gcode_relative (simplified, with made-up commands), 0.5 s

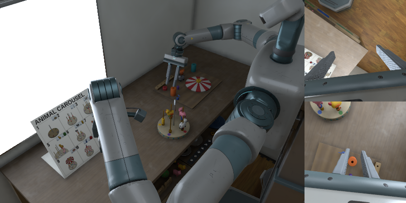R 590 -310 875, 0 34 -94, 100 0 0, 35. L 384 480 1154, 0 0 -100, -55 83 0, 128. Base. Camera 19 877 1818, 39 -67 -63, -86 -50 -1

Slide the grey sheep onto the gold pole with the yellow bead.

T1 G91 G1 X10.7 Y-138.3 Z-6.4 A0.2 B-0.2 C-15.7 S41.8
T2 G91 G1 X0.0 Y-0.4 Z0.2
